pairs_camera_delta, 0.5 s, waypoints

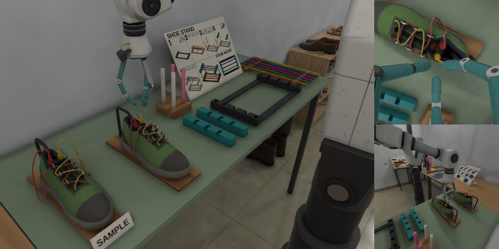R -140 -71 899, -1 84 54, -68 -41 61, 20, tips 0 -16 200, 14 8 200, -14 8 200. Camera 1419, 1 -84 -54

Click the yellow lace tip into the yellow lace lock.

position x=+53 y=-38 z=-9 rotation rx=+0.0 ry=-1.6 rz=-1.4 grip=+57 thumb thumb_x=+0 thumb_y=-30 thumb_z=+0 index index_x=+26 index_y=+14 index_z=+0 middle middle_x=-26 middle_y=+16 middle_z=+0
